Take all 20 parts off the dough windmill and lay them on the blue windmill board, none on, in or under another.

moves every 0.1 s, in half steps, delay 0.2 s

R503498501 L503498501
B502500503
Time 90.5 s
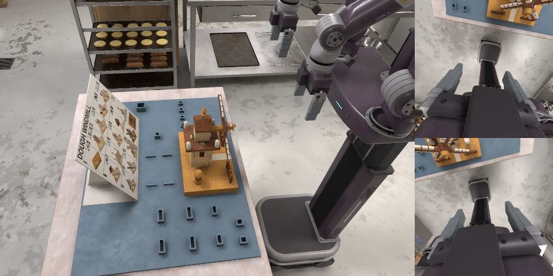C548 R567641483499600499488500599094e623551505 L578649417501600500488500599094e634551415

B506500508
B508500510
R494502499 L494502499
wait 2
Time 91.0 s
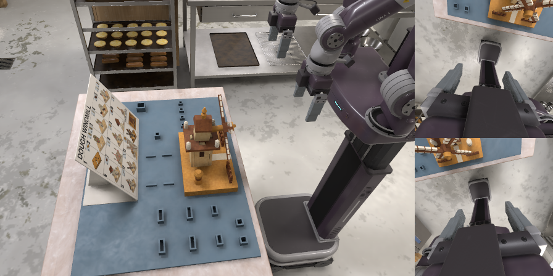C548 R564641481499600499486500599094e621551504 L577649415501600500486500599094e633551414

hold
R503510493497498507460
R490526482495494513460
R481544472490492521460
R475556464486490529490
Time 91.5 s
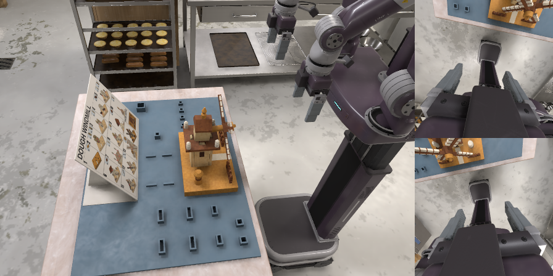C548 R564643480496600498485501599077e620551504 L577649416501600500486500599094e633551414

R476560461484488533500
R478558461484488533500
R480556460484490533500
R477558460482490534500e467528477 Le500498500
R477558460481490532500e462540473 Le500498500
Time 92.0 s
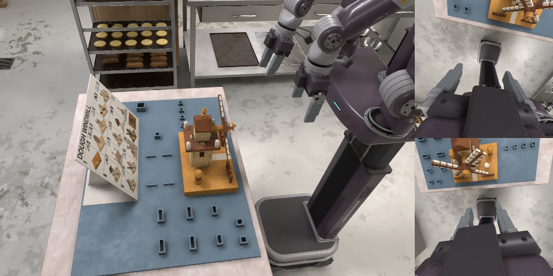C548 R557659470472595485475507596052e615552501 L576649415501600500486500599094e633551414

R479556459481490532500
R481556455481490532500
R480556460484494533500
R481550465489502534500
R482544474497508534500
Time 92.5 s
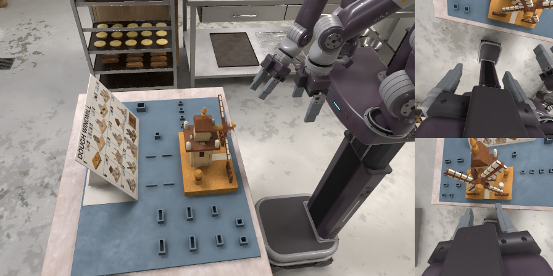C548 R550675459448579468464513592052e602563491 L577649416501600500486500599094e633551414

R481540479502514535500
R481542479502516535500
R482540478501518536500
R484538480499518534500
R485538481500518532500
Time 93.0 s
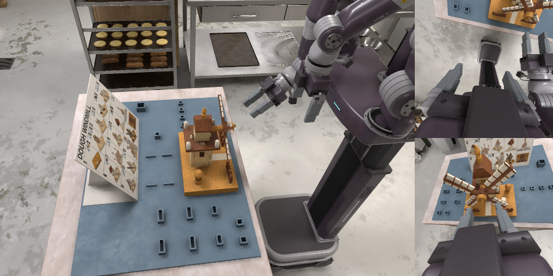C548 R544687451424559474471504595052e592582472 L576649415501600500486500599094e633551414

R488534482499516527500
R492526488498514521500
R495516493497510514500
hold
hold
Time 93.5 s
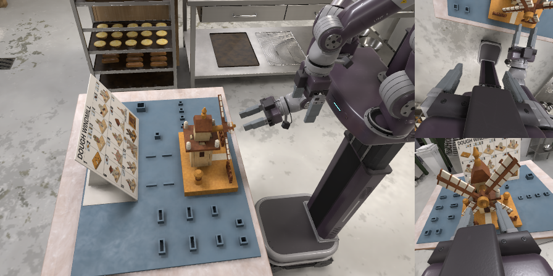C548 R540696447409539486485500599052e593604455 L576649415501600500486500599094e633551414

hold
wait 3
R502498503
hold
hold
hold
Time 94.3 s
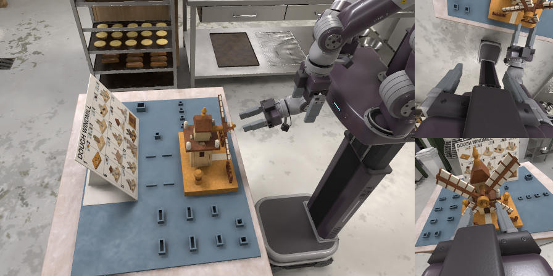C548 R540697447408538487486500599052e594607453 L576649415501600500486500599094e633551414

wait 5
R491508497
R477518491497500499500
R467520491
R463516496
R473510499
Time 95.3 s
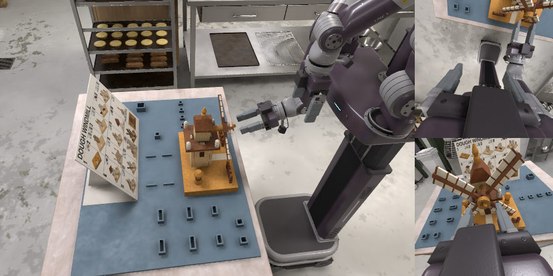C548 R537699445408538487486501599052e592609454 L577649415501600500486500599094e633551414

R486506500
R496500501
R501498502
hold
hold
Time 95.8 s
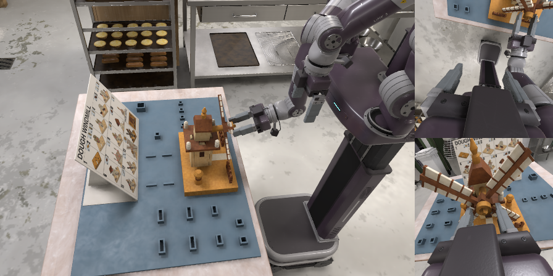C548 R531702445408538486486501599052e587612455 L576649415501600500486500599094e633551414

R501498502500502500472 L501498502500500500460
L501498502500500500460
L502498503500500500460
L504500502500500500488
R504498502 L502500503
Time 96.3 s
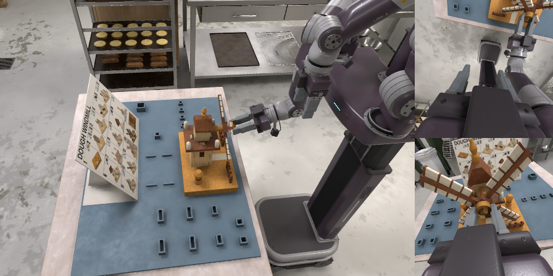C548 R531702445408538487487501599032e587611455 L576649415501600500486500599062e633551414

R518496505 L496506508500498507500
R533494506 L489516512500498514500
R544494508501498497500 L482528520502496520500
R548498513502496492500 L475538524504494527500
R545508527505492482500 L472542526504492531500
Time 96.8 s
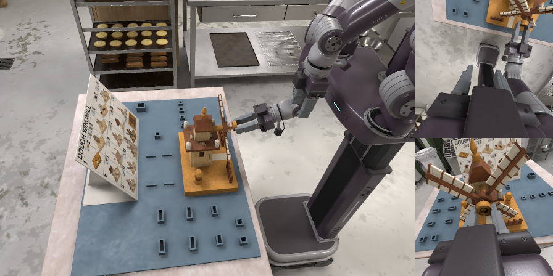C548 R536701445408538487486501599032e589611454 L574652417494600500485499599050e633551414

R538522542508492473500 L469542529505492533500
R527534554508496465500 L468542532508492533500
R518538558507498464500 L468540532510494532500
R512540560504500463500 L470540530512494531500
R507538556502504464500 L472540529512492531500
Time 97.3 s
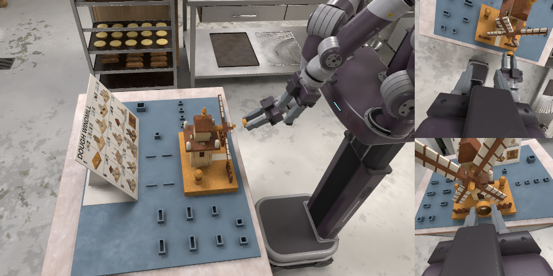C548 R545706455420558485481500598032e590605458 L566664424467594504480489597050e627553416

R503538554501506463500 L470540530514492531500
R499536552501506463500 L473538531514494531500
R495534549499508464500 L474536530512490531500
R490534546498510465500 L474534525509488530500
R486534543496510466500 L474534523508486529500
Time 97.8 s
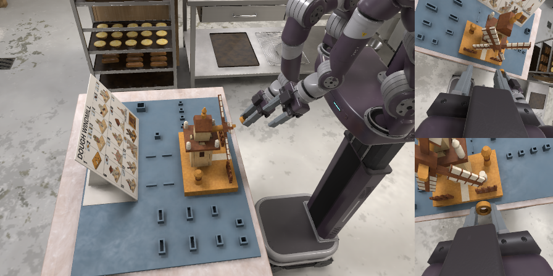C548 R546717469442581488485504599032e577602472 L558675431443581511479472594050e611560420

R482530541496512466500 L477534523508484529500
R479528541499514467500 L479534522508484529500
R476528539503514469500 L480532521509486530500
R472528536506516469500 L479532519510486529500
R469526536507516468500 L479532519512486528500
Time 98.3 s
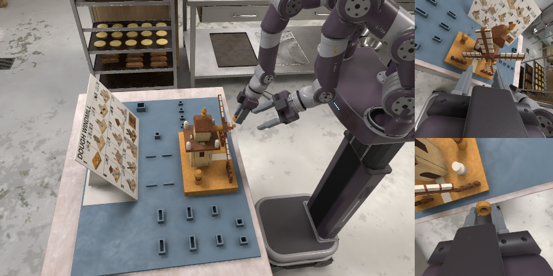C548 R540726481469595491498509600032e566602487 L550684437423563507474460588050e594576433

R467526533507514468500 L479532519512486528500
R464528532507514468500 L480530521514486527500
R464530529503514469500 L482530520515486526500
R469534526500512468500e458562527 L484530519515486526500
R478538518496510469500 L485526517514488524500
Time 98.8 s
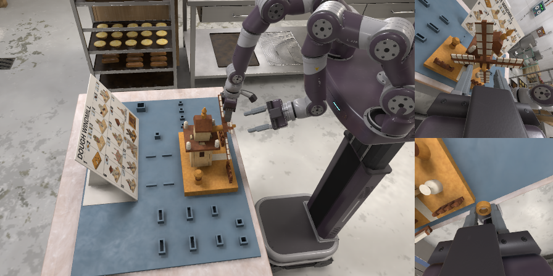C548 R530734490498600499514501599032e558610494 L544693442409542501475444579050e587599447

R488542511495508472500 L487522513513490523500
R496532505495506479500 L494516509510494515500
R503520501496504488500 L499510506507496510500
R504508499 Le533510475
R503502498500500500500 Le533500470
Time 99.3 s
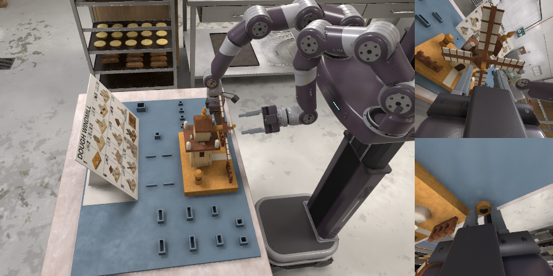C548 R526744494523597494521500598032e550629500 L540699446403525496480431570050e587617456

Le532496468
L502500499
Le530494470
Le533492467
R503496498 L503498498
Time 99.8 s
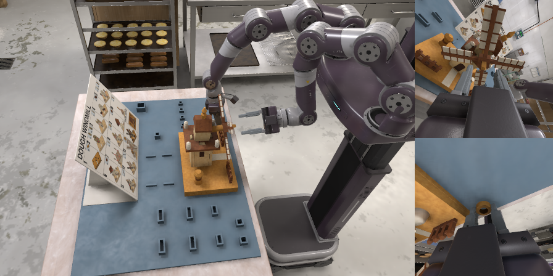C548 R526745494524597494522501598032e550631500 L540700447403523496480431569050e587618457

R502496496
L503496498
Le532492468
Le532492468
Le532494468
hold
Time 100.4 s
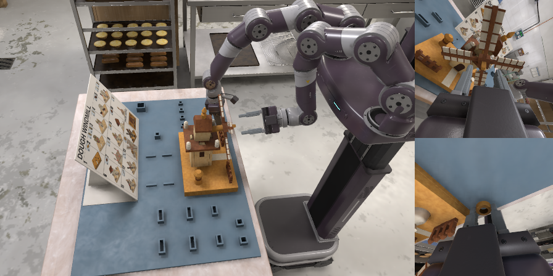C548 R526744494524597494522501598032e550631500 L540699446403523496480431569050e587618457

hold
R501504502501500504500 L495502496501500502500
R499510503503500508500 L482504495502502503500
R499514503503500508500 L462508494
R500514500 L449510494
R502510499 L458508495
R502506499 L474504498
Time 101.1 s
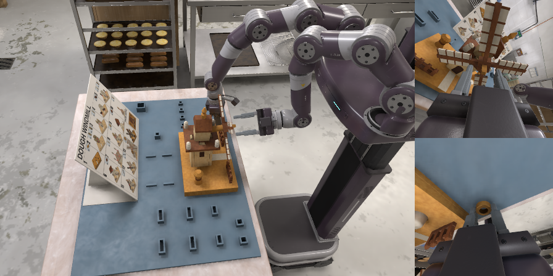C548 R525747494520598495522500598032e550632500 L534701446402522497482430569050e584620454

R504502499 L492500498
hold
hold
L502498499
R502498499500500500518 L502498499502500499473
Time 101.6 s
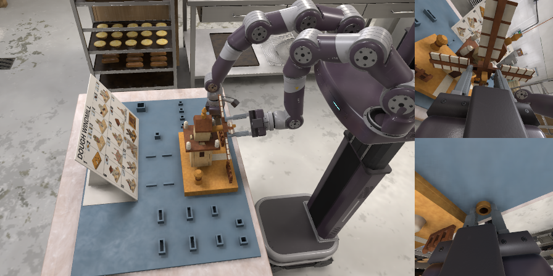C548 R525749494520598495522500598032e550633500 L529702446403522497482430569050e581621450

L502498499
L502498499500500500500
hold
R502494499 L504498499
R497480499 L520496501
R496462501501500502500 L537494504
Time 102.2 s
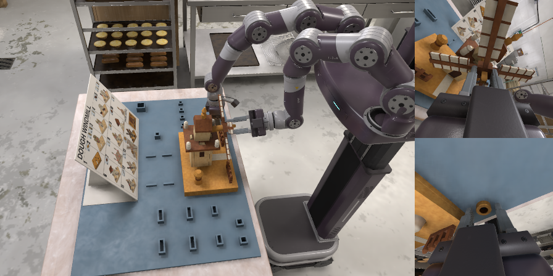C548 R525749494520598495522500598050e550633500 L528702446403523497482430568032e581620450

R496446501503502508500 L546492507
R498442497504504517500 L550492502499500498500
R508448490504504524500 L553488478503498491500
R519460482503504529500 L551486448505494482500
R527466476501504533500 L533484421506488474500
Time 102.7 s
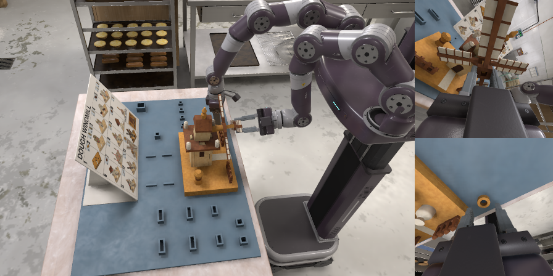C548 R524740495515599496523500597050e551622500 L536701447403523497481430569032e585619455

R532470476499504534500 L515484402507482471500
R532472473495504532500 L502484397510480472500
R531472471493504532500 L494482400512478472500
R531472467490502531500 L489482406512478472500
R529470465488500532500 L485482411513478474500
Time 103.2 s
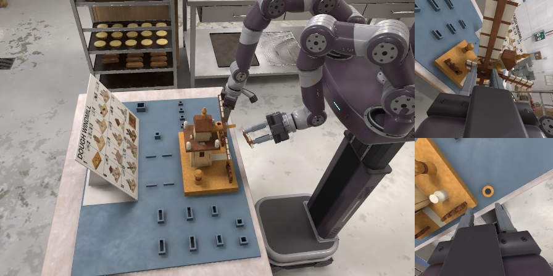C548 R530730489483599497526507596050e558606494 L544697427411545489458432561032e582604439

R526468463488500532500 L476480412516478474500
R520470462490500531500 L471480416518478473500
R516470463491502533500 L463482418519480475500
R513468462491502533500 L457482423520482476500
R509468460491502533500 L453480428522482475500
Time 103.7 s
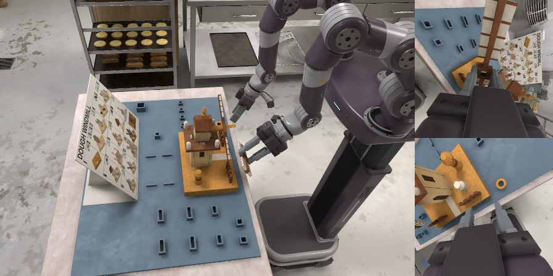C548 R537723481458590489523522595050e565602486 L539694405427566482434438542032e584585413

R509470460491504533500 L451484432522484475500
R506468459489506534500 L450500435519484475500
R505468458487504533500 L450522437517482471500
R501468458485504532500 L461558454514482471500
R498468458484506530500 L475588471514484471500
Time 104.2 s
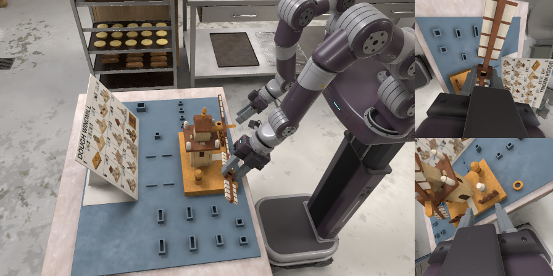C548 R540714469430570484517538591050e573605473 L525691383450586487414452517032e585580399

R498470458482506530500 L490604482512484472500
R499470457482506530500 L497608492513486474500
R499470457480506531500 L503608501518488473500
R499470460480506528500 L503602505523490477500
R497474463480504524500 L506594508524492479500
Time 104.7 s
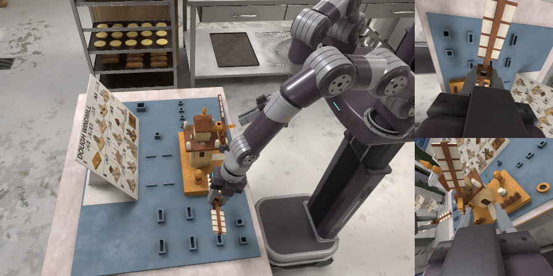C548 R540705457414546479508554583050e583611460 L518714374478597493403477497032e572602391

R497476468480504521500 L507586510524492481500
R498482480484504516500 L505562511518494488500
R499488488490502510500 L504540509512496492500
R502494496496500505500 L505518507
L505504507
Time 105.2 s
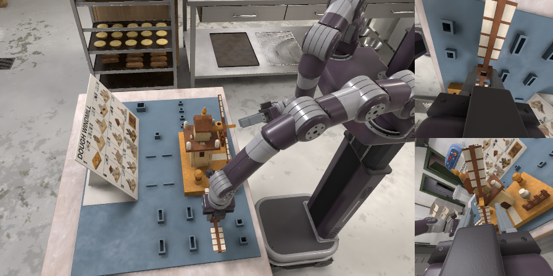C548 R539699448406525477500568573050e590618453 L519736374497599511401498487032e567631385

hold
hold
hold
hold
R501500504
L502496506
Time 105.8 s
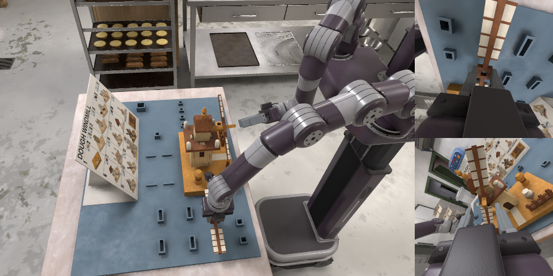C548 R539698446405521477498570571050e590618453 L519740375499599514401501486032e567635385

hold
hold
hold
R490500500499500498500
R474504498498500497500
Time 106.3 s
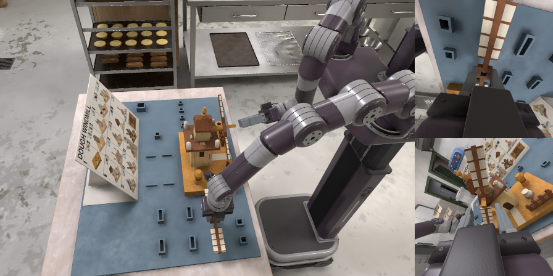C548 R539698447405521477498570571050e590619453 L519740376499599514401501486032e567635385

R452510494
R438514487
R449510489
R469506494
R489502498
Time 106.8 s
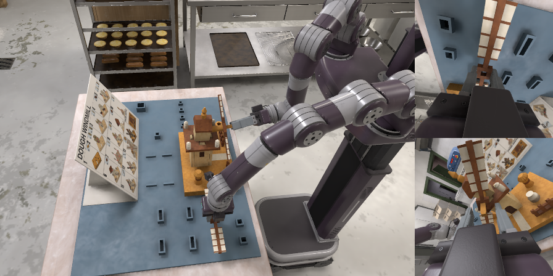C548 R529701445405522477499571571050e583620456 L519740376499599514401501486032e567635385

R498498501
hold
hold
R502498503498500501472
L501498502
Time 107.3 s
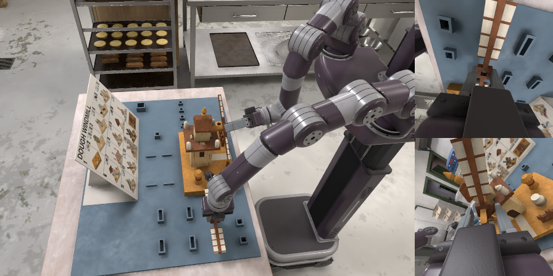C548 R525701443405522477499571571050e581620458 L519740375499599514401501486032e567635385

hold
hold
R504498502
R517496503
R535494505
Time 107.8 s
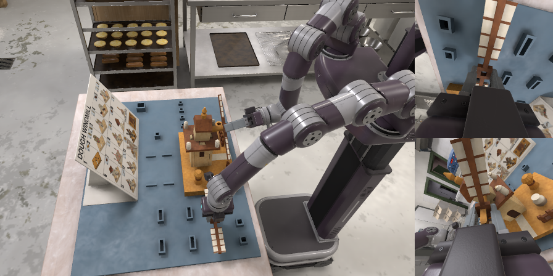C548 R524701443405521476499571570032e581621458 L519740375499599514401501486032e567635385

R546492507
R549490508500500500500
R550492509501500497500
R548494513501498494500
R537502533501500484500
